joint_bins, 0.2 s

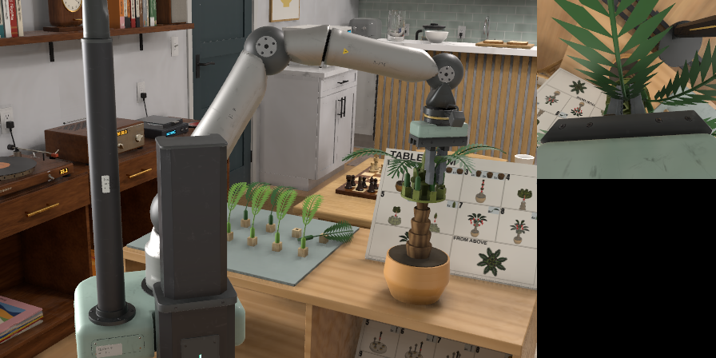R joints 75 27 -39 80 16 79 70, -67 -529 294, -1 1 -100, 7 100 1, 11. Torso joints 516. Base. Camera -1272 202 686, 92 -28 -28, -28 -96 2

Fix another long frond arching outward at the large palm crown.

128 128 128 130 128 126 128 0 128 128 128 128
